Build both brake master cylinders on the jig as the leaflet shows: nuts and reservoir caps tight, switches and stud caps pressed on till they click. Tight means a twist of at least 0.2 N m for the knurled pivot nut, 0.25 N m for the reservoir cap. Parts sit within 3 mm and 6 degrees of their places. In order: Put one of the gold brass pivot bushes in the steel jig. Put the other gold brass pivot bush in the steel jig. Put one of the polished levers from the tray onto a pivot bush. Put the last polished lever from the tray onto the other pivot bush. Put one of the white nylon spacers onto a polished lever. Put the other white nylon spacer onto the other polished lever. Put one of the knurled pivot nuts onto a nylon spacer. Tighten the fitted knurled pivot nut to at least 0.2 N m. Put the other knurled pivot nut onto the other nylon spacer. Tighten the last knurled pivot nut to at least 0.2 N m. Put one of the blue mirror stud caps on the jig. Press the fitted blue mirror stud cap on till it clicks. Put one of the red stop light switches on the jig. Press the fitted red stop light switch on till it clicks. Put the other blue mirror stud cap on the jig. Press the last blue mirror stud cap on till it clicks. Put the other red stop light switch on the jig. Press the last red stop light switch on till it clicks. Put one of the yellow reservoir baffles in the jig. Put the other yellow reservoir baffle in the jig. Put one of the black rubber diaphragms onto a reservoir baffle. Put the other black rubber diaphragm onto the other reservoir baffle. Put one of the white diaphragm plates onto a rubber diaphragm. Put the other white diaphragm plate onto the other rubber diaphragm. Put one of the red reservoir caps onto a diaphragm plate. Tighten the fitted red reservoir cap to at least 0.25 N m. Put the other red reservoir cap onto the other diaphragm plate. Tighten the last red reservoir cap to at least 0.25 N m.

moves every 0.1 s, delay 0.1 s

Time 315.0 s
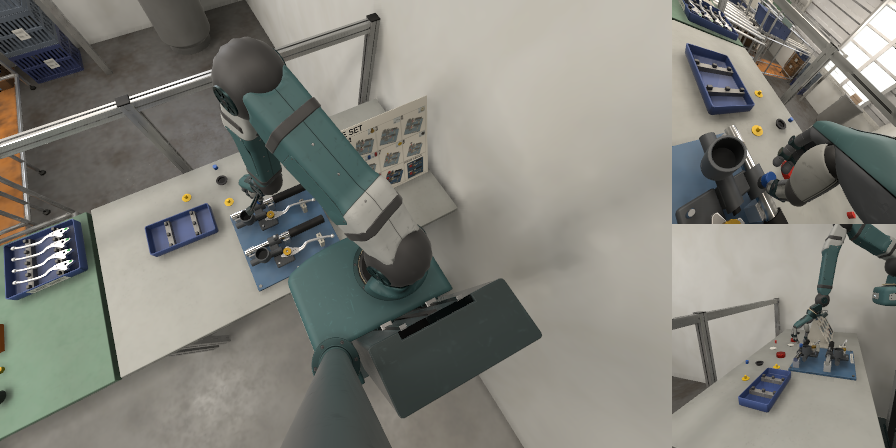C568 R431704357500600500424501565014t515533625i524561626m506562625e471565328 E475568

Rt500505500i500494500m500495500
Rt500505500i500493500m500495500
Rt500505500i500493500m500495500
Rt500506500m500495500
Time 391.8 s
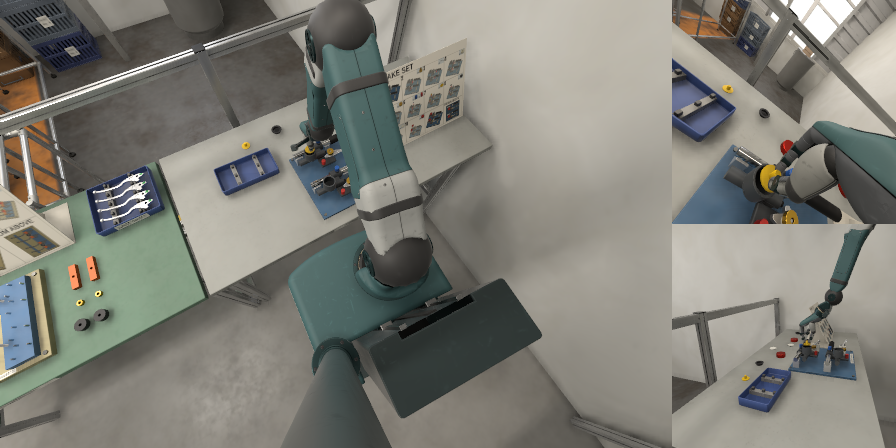C568 R475698407500600500465500594001t515535624i516558626m506544568e501565348 E475568

R499504500
R500505499
R500505499
R499504499
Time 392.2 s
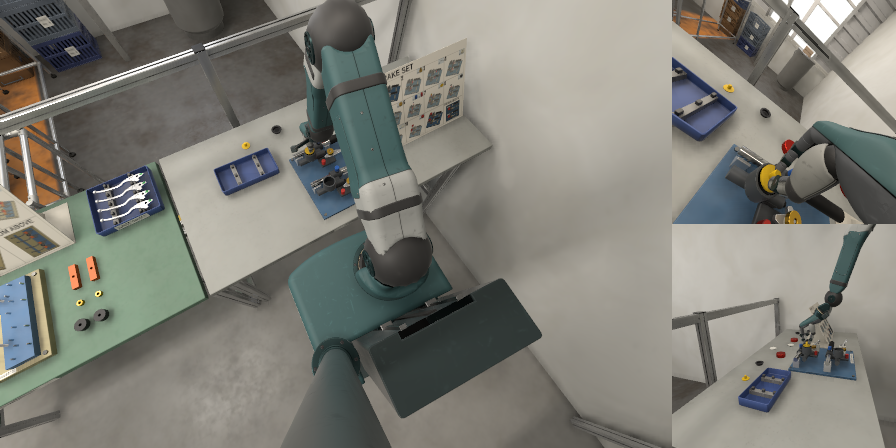C568 R475700407500600500465500594001t515535624i516558626m506544568e501566349 E475568

R499504500
R499504500
R500504500
R500500500
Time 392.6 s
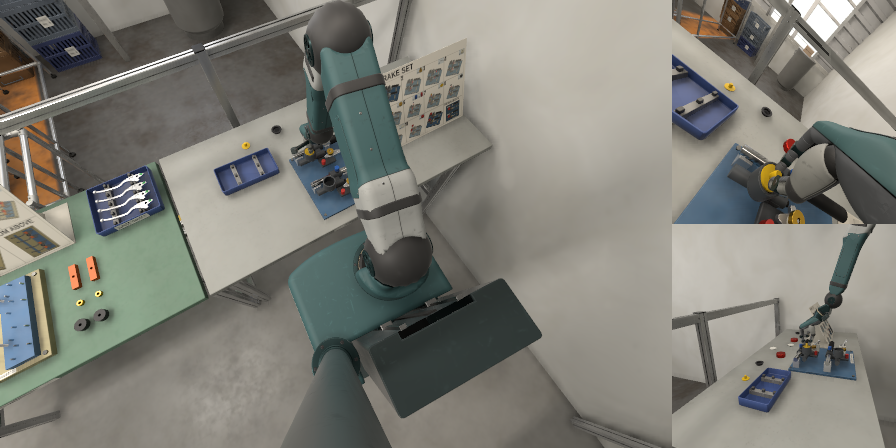C568 R475702407500600500465500594001t515535624i516558626m506544568e500567350 E475568

hold
hold
hold
hold
hold
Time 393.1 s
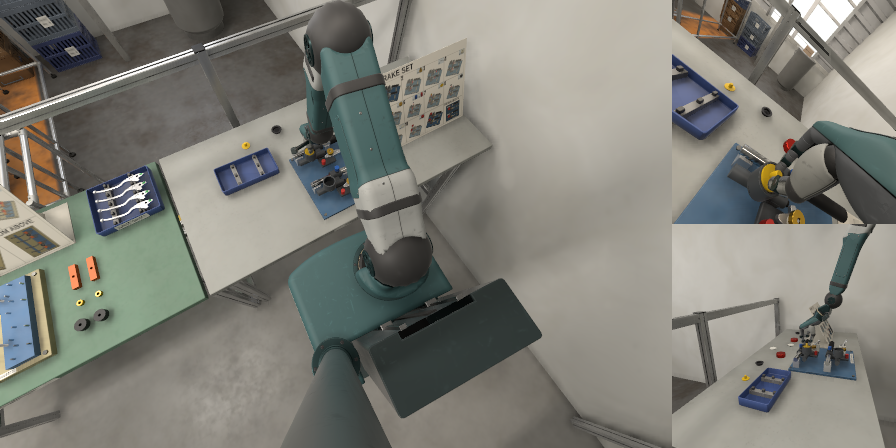C568 R475701407500600500465500594001t515535624i516558626m506544568e501567350 E475568

hold
R499499501
hold
R498500501500499500500
R498502499
R499502498
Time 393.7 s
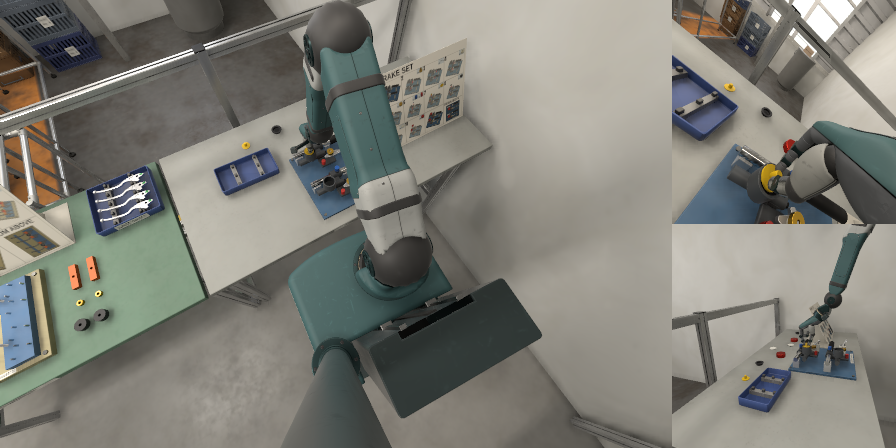C568 R474701407500600500465500594001t515535624i516558625m506544568e500567350 E475568

R500503497
R501502498
R503502499500501500500
R503502500
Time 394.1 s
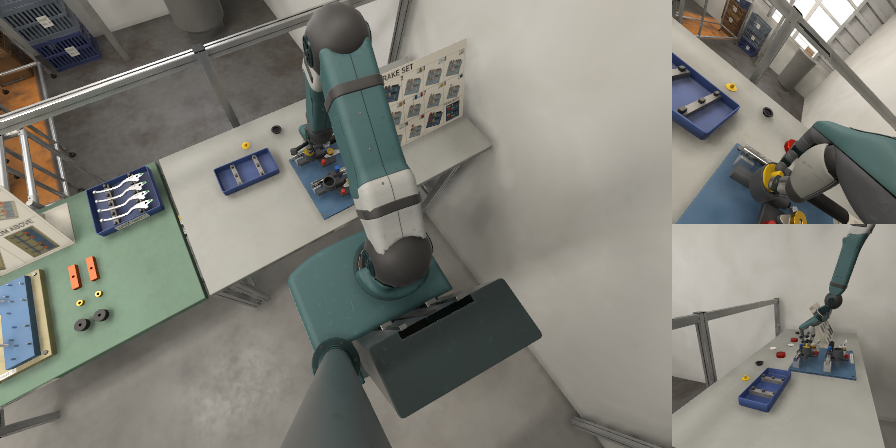C568 R475702406500600500465500594000t515536624i516558626m506544568e500568350 E475568

R503503501
R501503502
R499502502
R499501501
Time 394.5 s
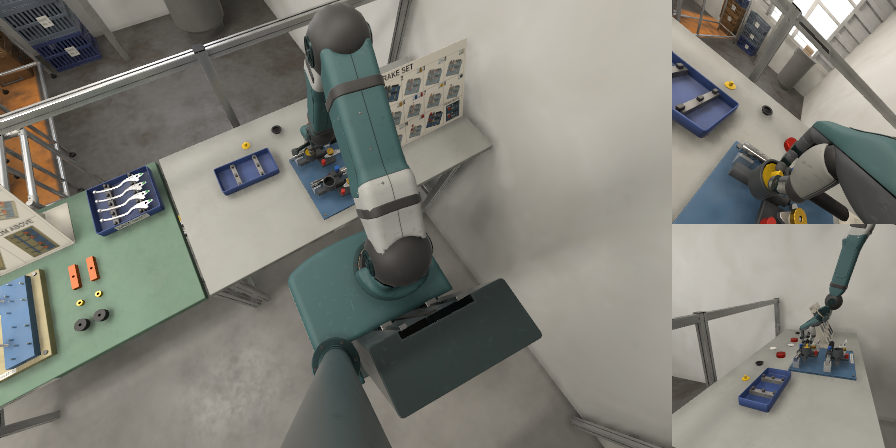C568 R475703407500600500466500594000t515535624i516558626m506544568e500568350 E475568

R499501500
R499501499
R499501499
R500501499
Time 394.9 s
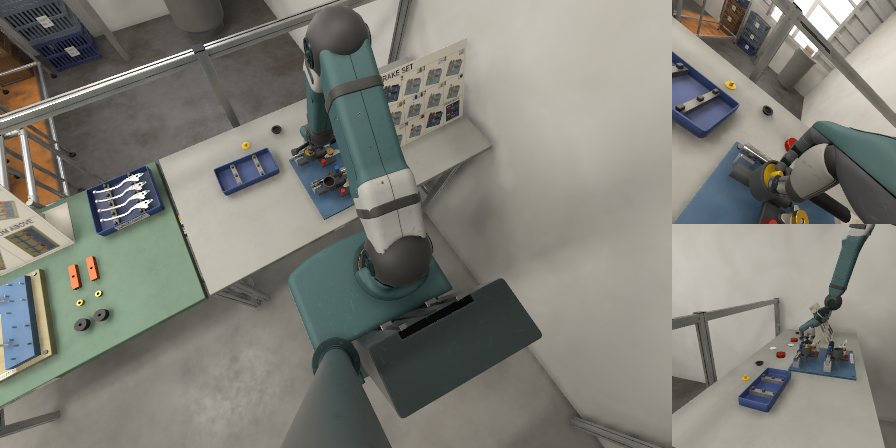C568 R475703407500600500465500594000t515535624i516558626m506544568e500569351 E475568

hold
hold
Rt501502499i500497499
Rt500501500i500499500
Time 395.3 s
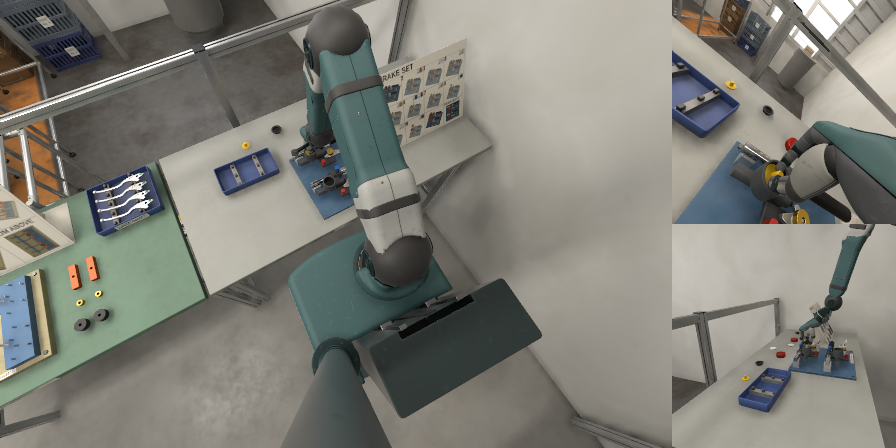C568 R475704407500600500465500594000t515535624i516558626m506544568e500569351 E475568

Rt500498500i500502500
Rt500496500i500504500
Rt500492500i500507499m500500501
Rt500491501i499508500m500500502
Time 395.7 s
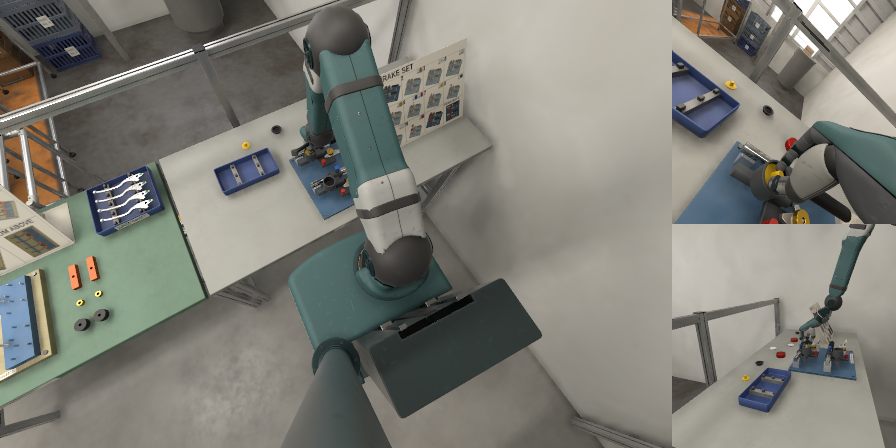C568 R475704407500600500465500594002t516535624i516560625m506544568e500569351 E475568

Rt500490501i499508500m500501503
Rt500489501i499508501m500501503
R501497500t499488501i498508501m500500502
R502487500t499488502i498508502m500500502
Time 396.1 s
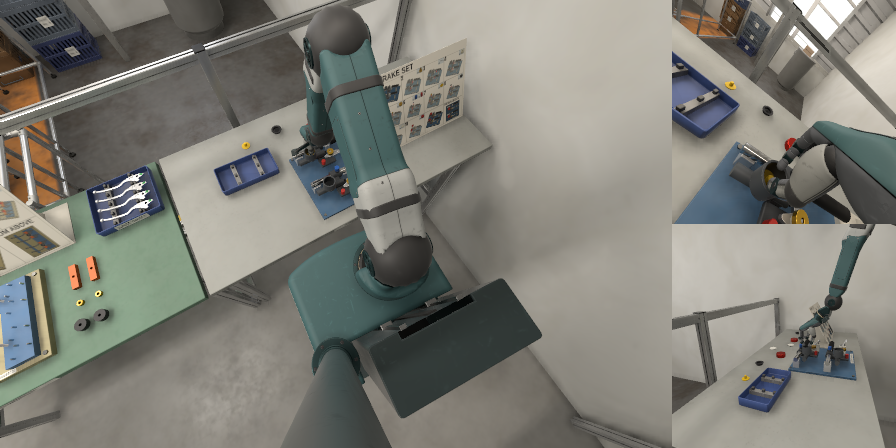C568 R475703407500600500465500594009t516530623i515565624m506544572e500568350 E475568

R510480499500502500500t499491502m500499503
R528479497501505500500t501504500i501497500m500500501
R543483494502508500500t501509499i502494499m500500498
R549487494502510501500t501505499i501496499m500500501
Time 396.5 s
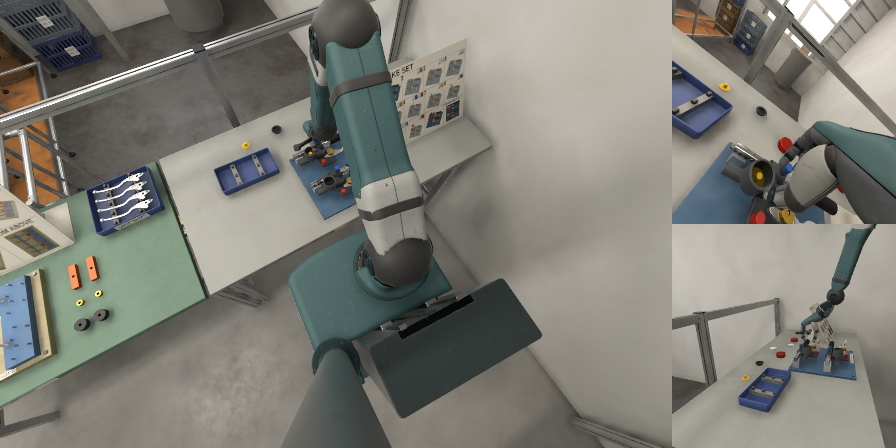C568 R483695406500600501470499595016t515525625i515568626m507544573e507561347 E475568

R550490493502511501500t500504499i500495499m500500499
R552494492502511500500t499500500i500499500m500500502
R553497492501511500500t500502500i500497500m500500499
R553502493500511499500t500498501i500502501m500500502
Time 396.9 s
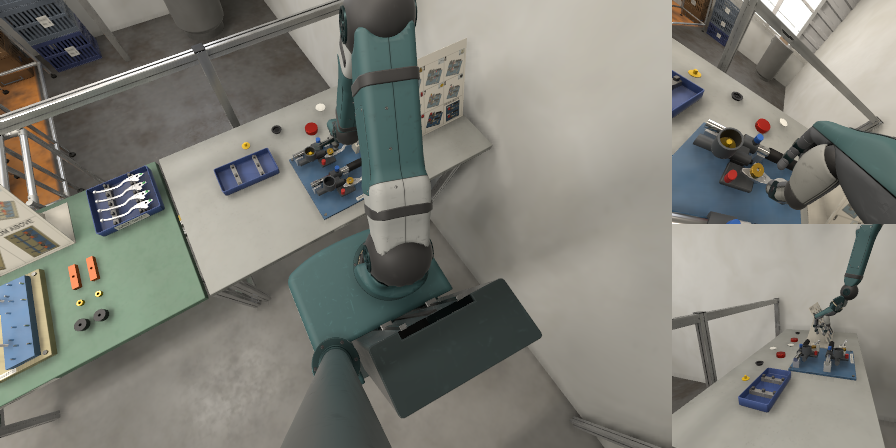C568 R504692403499600504486495599010t515529624i516564625m507544573e518556346 E475568

R552505494499512499500i499502500
R552505495497512500500
R550502495497512500500
R543500496497510500500
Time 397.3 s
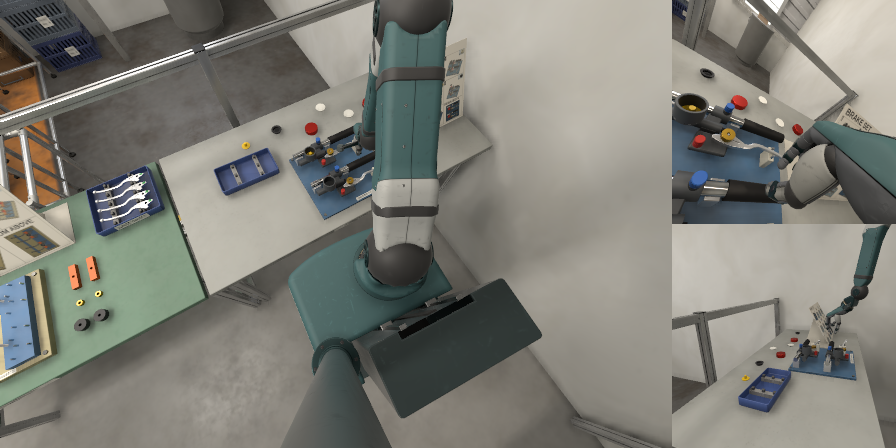C568 R527693400499600502505498600012t515528625i515565625m507544575e529556346 E475568

R531500497498507499500
R517500498
hold
hold
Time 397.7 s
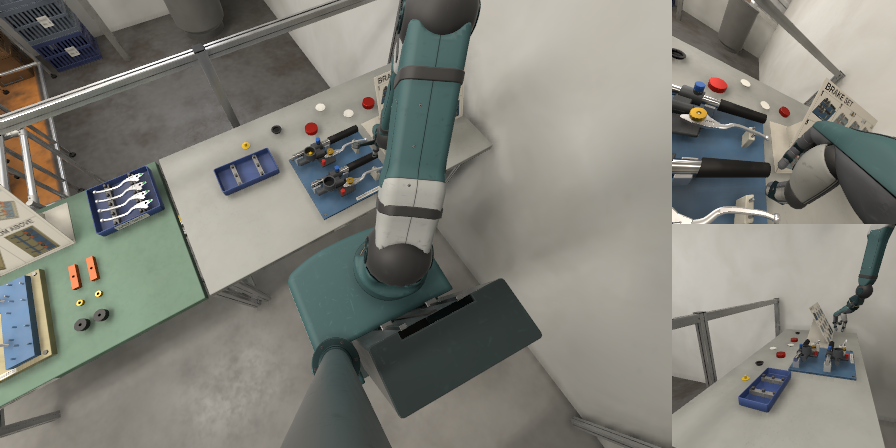C568 R535693399500600500511500599012t515528625i515565625m507544575e533556346 E475568

R501499500500500500500
B500500501
R500500500 B501500506
B502500514
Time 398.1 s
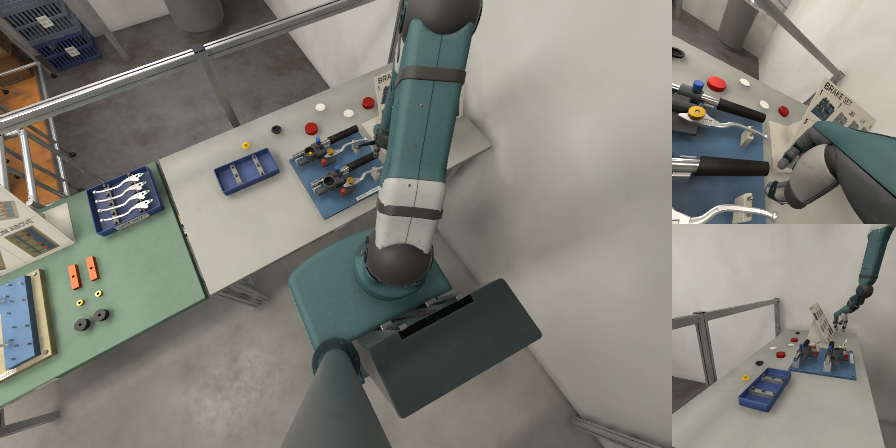C568 R535693399500600500511500599012t515528625i515565625m507544575e533556346 E475568

B504500523
R499500501 B505500531
B507500538
R499500500 B508500545
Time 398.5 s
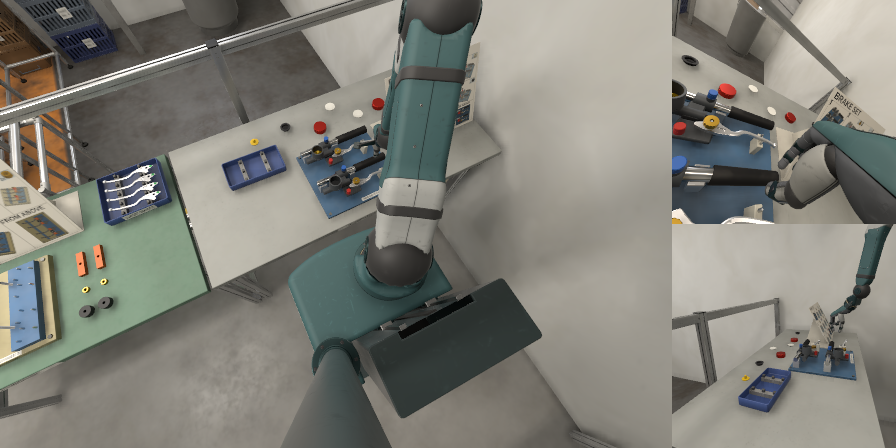C568 R535693399500600500511500599012t515528625i515565625m507544575e532556346 E475568

B509500553
B510501560
B511501565
B512501570
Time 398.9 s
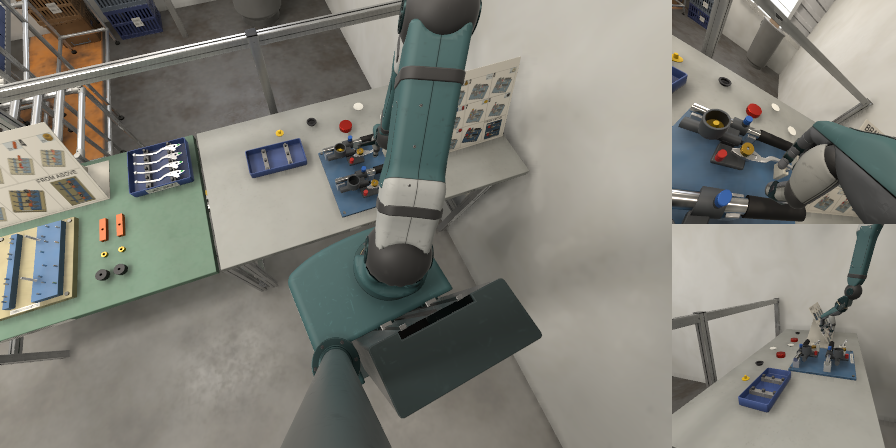C568 R535693399500600500511500599012t515528625i515565625m507544575e533556346 E475568

B512501574
R499500500 B513501578
B514501581
B514501583
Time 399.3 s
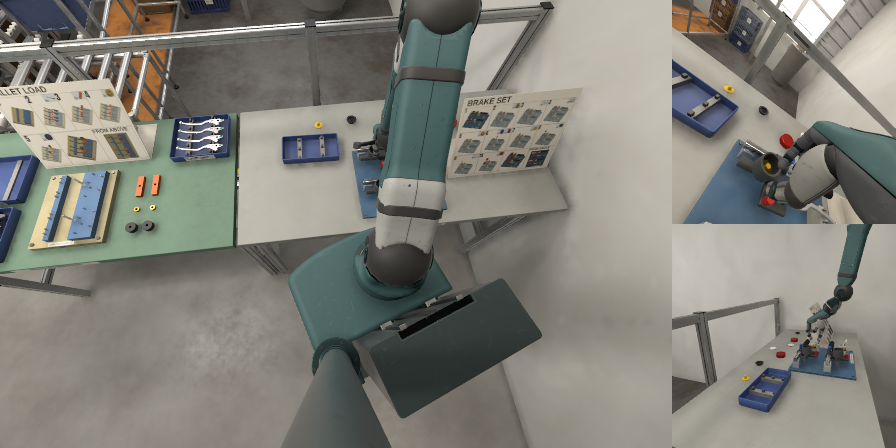C568 R535693399500600500511500599012t515528625i515565625m507544575e530556346 E475568

B514501585
B514501585
B514501585
B514501584
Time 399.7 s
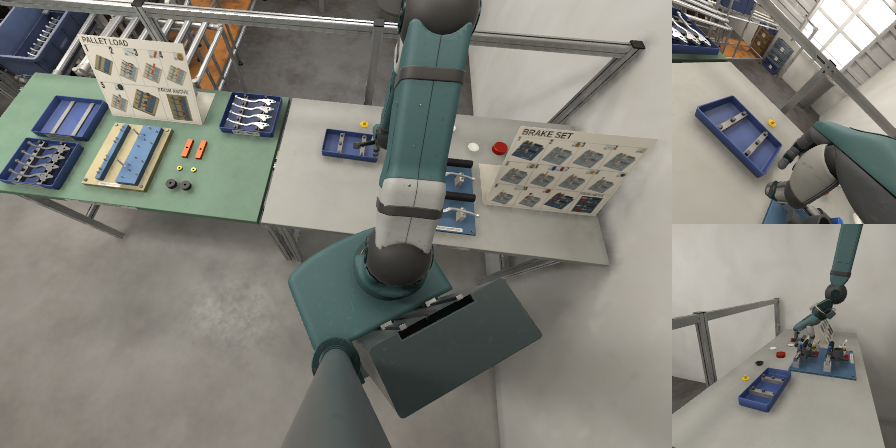C568 R535693399500600500511500599012t515528625i515565625m507544575e533556346 E475568

B514501582
B514501579
B513501576
B512501571
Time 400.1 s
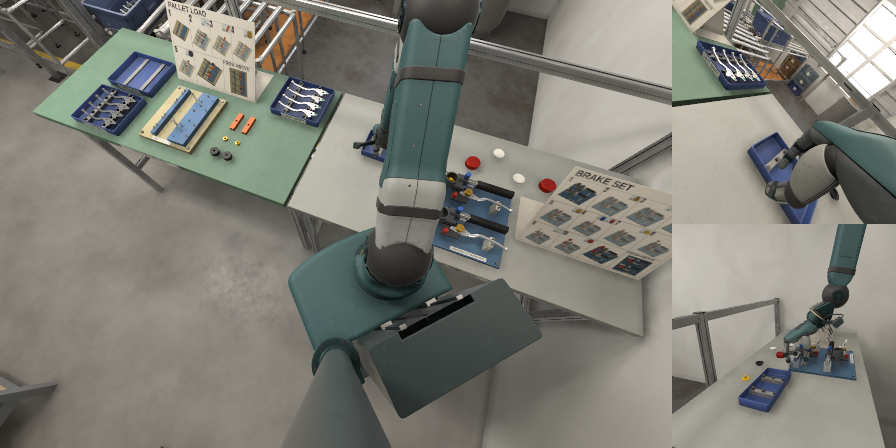C568 R535693399500600500511500599012t515528625i515565625m507544575e533556345 E475568

B511501566
B510501560
R500500500 B509501554
B508501547
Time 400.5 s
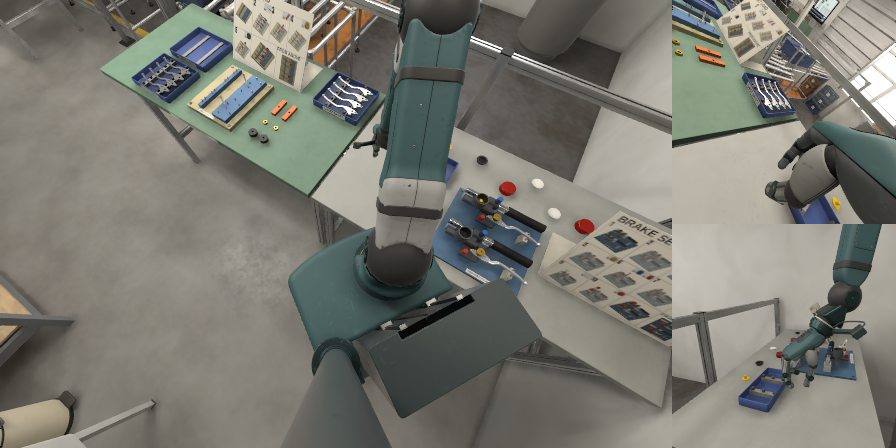C568 R535693399500600500511500599012t515528625i515565625m507544575e531556346 E475568

B507501540
B506501532
R501500500 B504500524
B502500516
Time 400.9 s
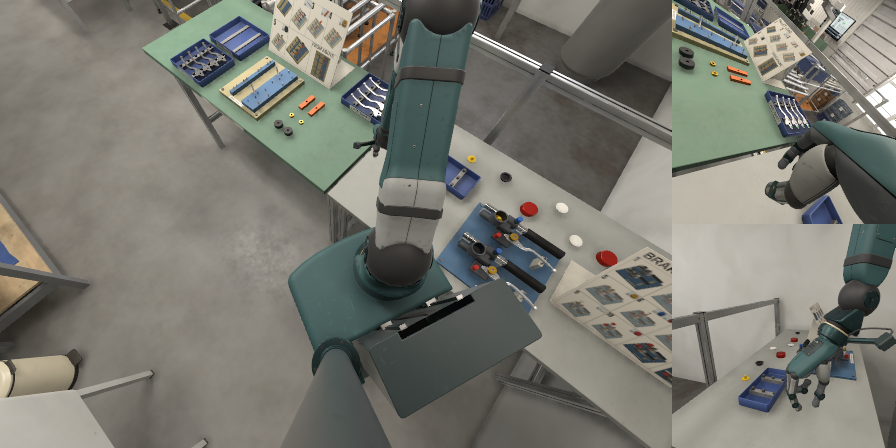C568 R535693399500600500511500599012t515528625i515565625m507544575e532556346 E475568

B501500508
hold
R500500500
hold
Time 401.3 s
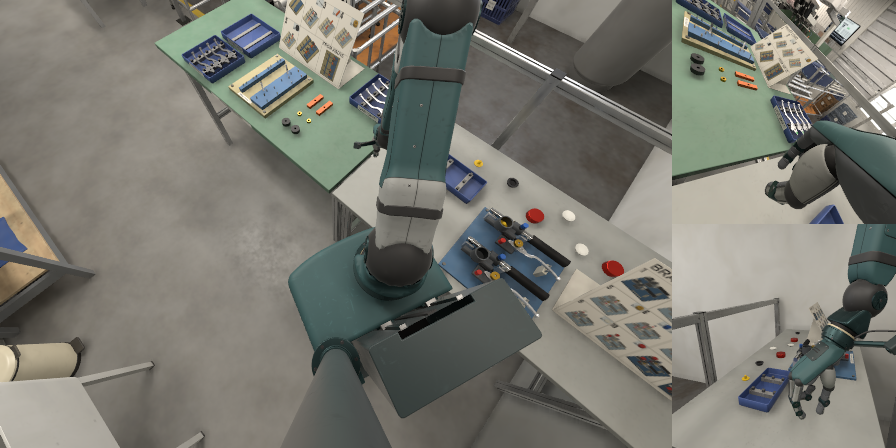C568 R535693399500600500511500599012t515528625i515565625m507544575e533556346 E475568

hold
R510502502502502500500i500501500
R523505505503505500500
R537508508503508500500
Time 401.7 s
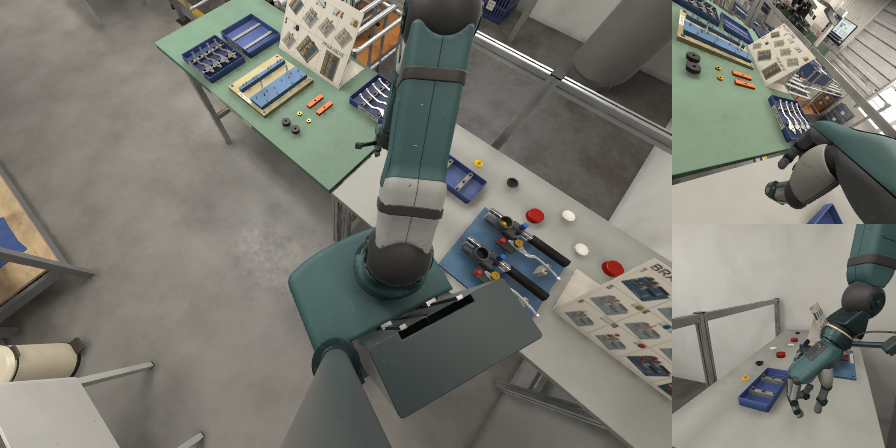C568 R541695400500600503516497599012t515528625i515566625m507544575e536557347 E475568

R547509510503510499500
R552509510502511499500
R553509509501511500500
R554507508501511500500
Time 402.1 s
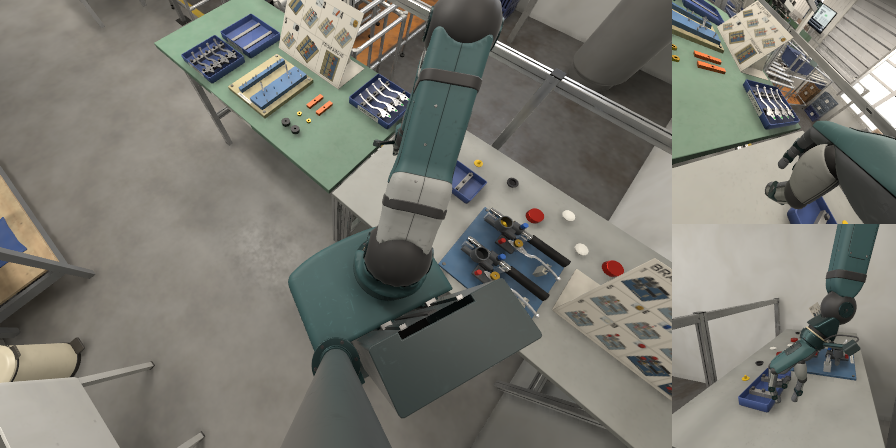C568 R562699405501600505532495595013t515528625i515566625m507544575e546563348 E475568

R555505507501510499500
R555504505501510499500
R555503505500510500500
R555503504500510500500
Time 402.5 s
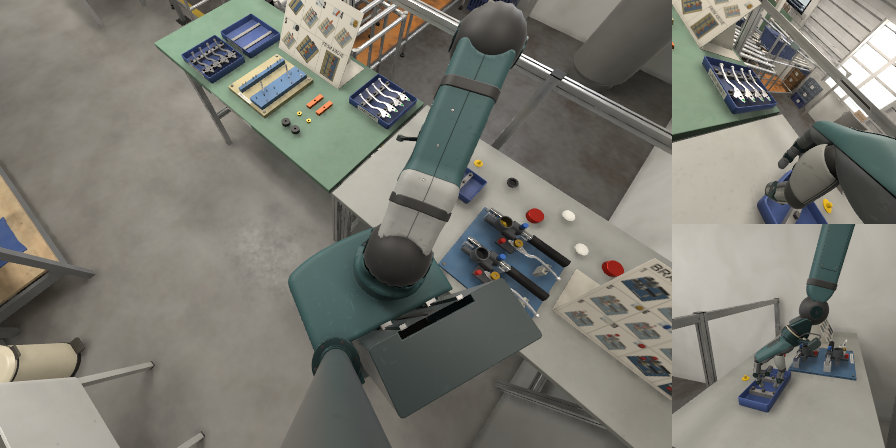C568 R585700408502600505545495589013t515528625i515566625m507544575e557567347 E475568

R556503502500509500500
R557505501499509500500
R557506501499509500500
R556507500499508500500
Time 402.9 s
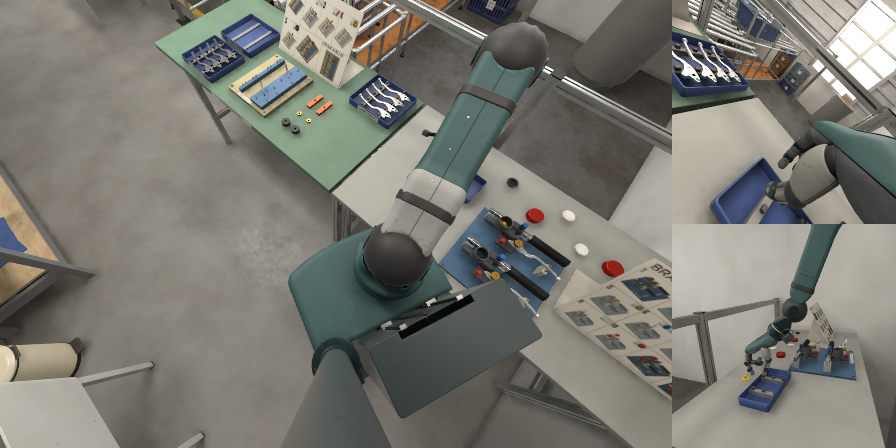C568 R605702408502600503556496583013t515528625i515566625m507544575e568574345 E475568

R555509499499508500500
R554511500499507500500
R553513501499507501500
R553513501499507501500
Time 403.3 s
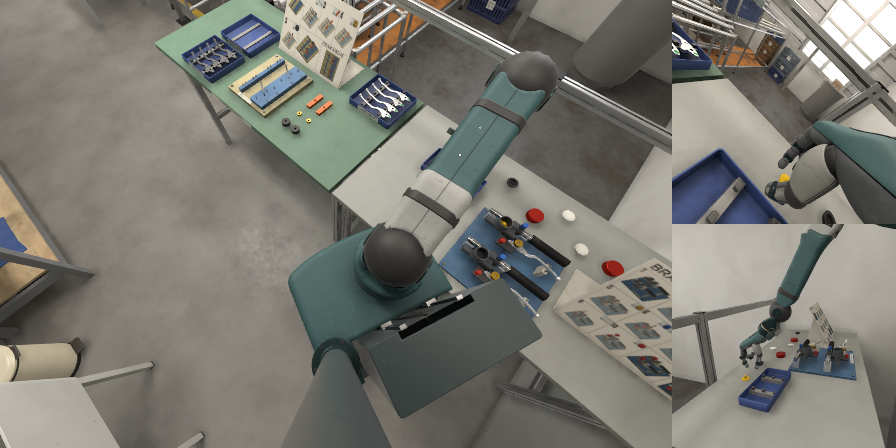C568 R628707409501600501564499576013t515528625i515566625m507544575e578584343 E475568

R552512501499506500500
R547511500499505500500
R538510499500504500500
R525511500
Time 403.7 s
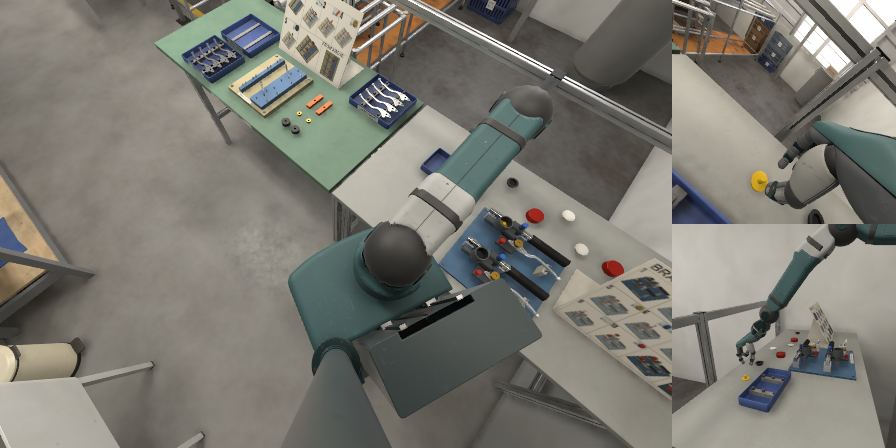C568 R647712409499600499570501571013t515528625i515566625m507544575e585598341 E475568

R513512500501501499500
R505509500
R501506500
R500503501500500500500
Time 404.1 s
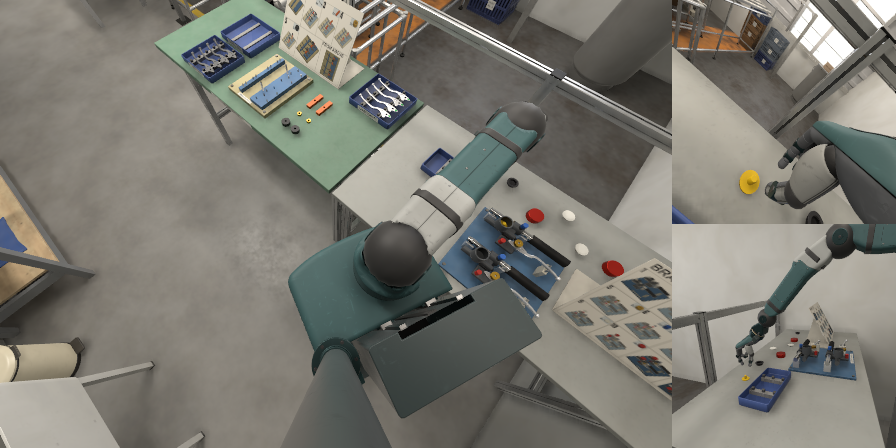C568 R651716409500600500571500570013t515528625i515566625m507544575e586603341 E475568

hold
hold
R499501500
hold
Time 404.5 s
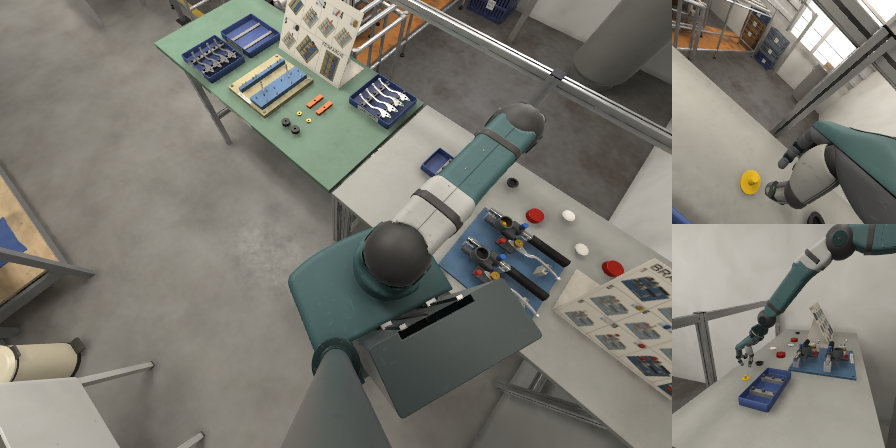C568 R651716410500600500571500570013t515528625i515566625m507544575e586604341 E475568

hold
R500499500
hold
hold
hold
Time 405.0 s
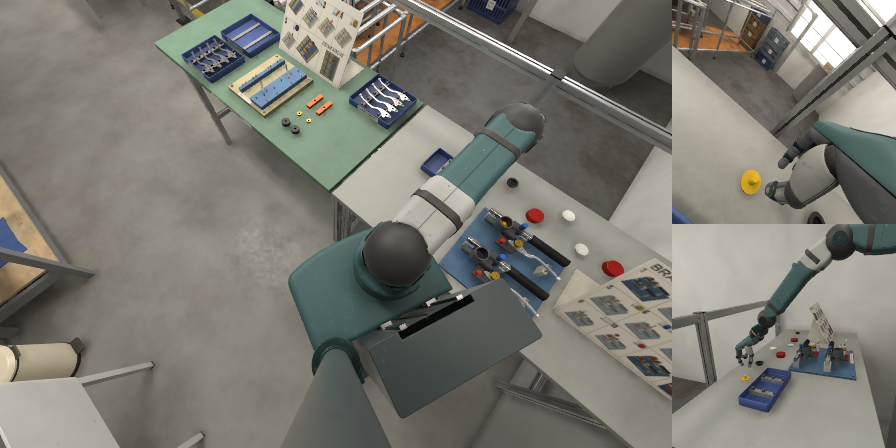C568 R650716410500600500571500570013t515528625i515566625m507544575e586604341 E475568

R496510504500499500500
R492520508
R494523506500499500500
R499520502
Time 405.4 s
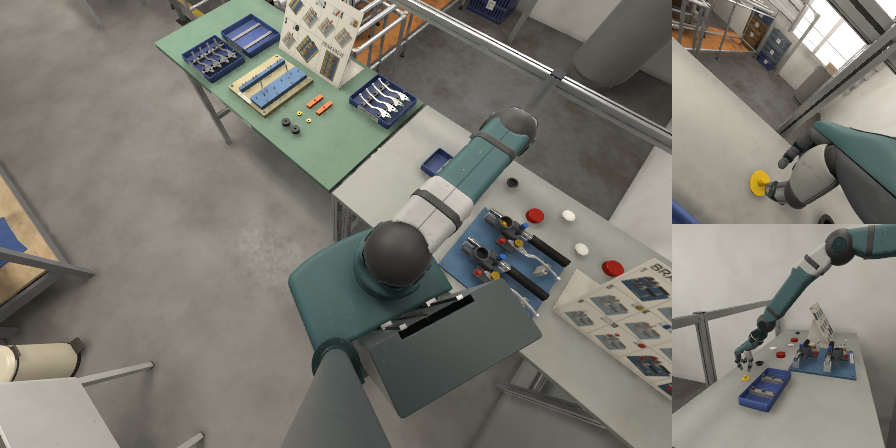C568 R648724412500600500570501571013t515528625i515566625m507544575e586610342 E475568

R500515500
R500511500
R500506500
R500504500
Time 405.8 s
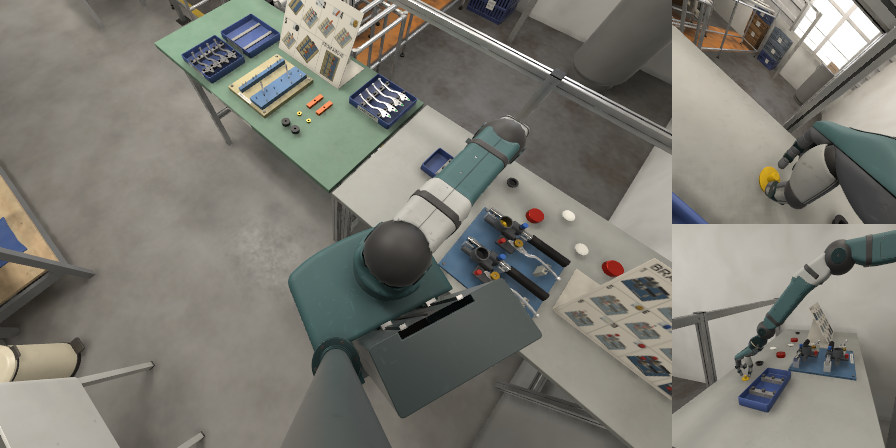C568 R649728412500600500570501571013t515528625i515566625m507544575e586616342 E475568

R501502500
R500501500
hold
hold
hold
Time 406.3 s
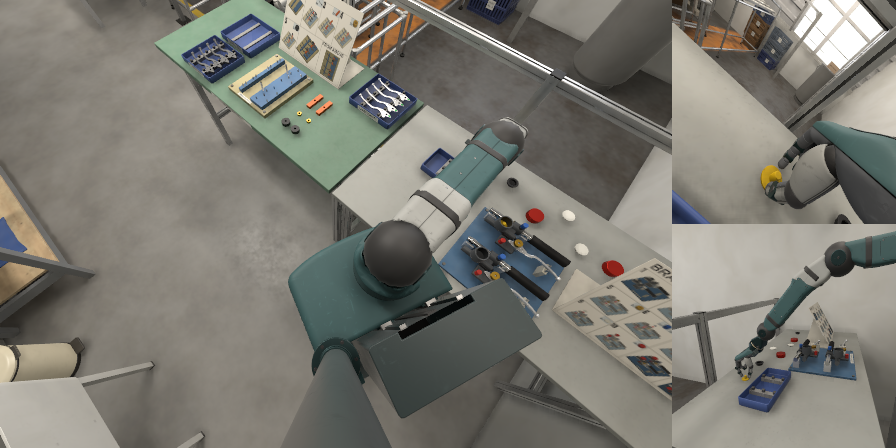C568 R649728412500600500570500571012t515528625i515566625m507544575e586616342 E475568

Rt500506500i500496501
hold
Rt500506500i501495500
Rt500505500i501492500
Rt500505500
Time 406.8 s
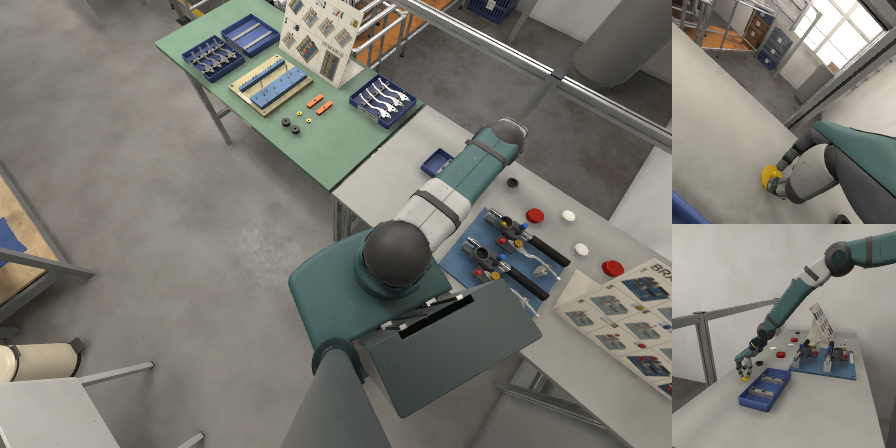C568 R649728412500600500570500571002t515535625i516560626m507544575e586616342 E475568

Rt500505500i501493500
Rt500504498i501495498m500500499
Rt500505498i501494498m500500497
hold
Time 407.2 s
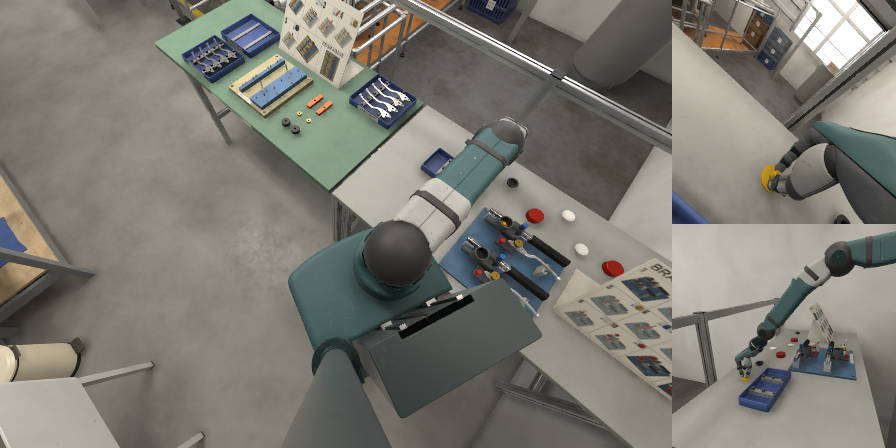C568 R649728412500600500570500571001t515535625i516558626m507544573e586616342 E475568

Ri500496498m500500497
Rm500500497
hold
Rm500500497
